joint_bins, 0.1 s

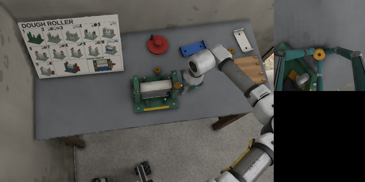R joints 67 73 -81 85 -96 75 1, 492 -457 21, 0 0 -100, -98 -20 0, 22, tips 0 -18 198, 15 10 198, -14 9 198. Torso joints 375. Base. Camera 182 -110 1179, 30 -9 -95, -30 -95 0

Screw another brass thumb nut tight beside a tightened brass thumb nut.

133 130 132 131 129 137 129 10 128 128 128 128 128 128 128 128 128 128 128 128 128
